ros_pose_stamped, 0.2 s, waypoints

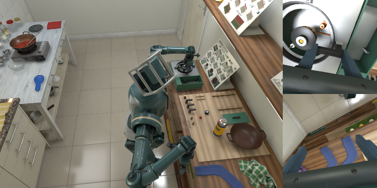R 271 -366 297, 0 0 -100, 0 100 0, 110. L 306 601 135, -1 3 -100, 27 -96 -3, 52. Base. Camera 139 -852 1390, -12 65 -75, 99 16 -1
right_pose: {position: {x: 0.2705, y: -0.3659, z: 0.2968}, orientation: {x: 0.000, y: 1.000, z: 0.000, w: 0.000}}
right_gripper: {position: 0.1100}
left_pose: {position: {x: 0.3065, y: 0.6006, z: 0.1348}, orientation: {x: -0.991, y: -0.136, z: 0.005, w: 0.016}}
left_gripper: {position: 0.0524}
base: {forward: 0.0000, left: 0.0000, turn_left: 0.000}

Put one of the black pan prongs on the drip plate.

right_pose: {position: {x: 0.2707, y: -0.3657, z: 0.2969}, orientation: {x: 0.000, y: 1.000, z: 0.000, w: 0.000}}
left_pose: {position: {x: 0.3066, y: 0.6011, z: 0.1332}, orientation: {x: -0.990, y: -0.136, z: 0.005, w: 0.017}}
left_gripper: {position: 0.0426}
base: {forward: 0.0000, left: -0.0003, turn_left: -0.001}
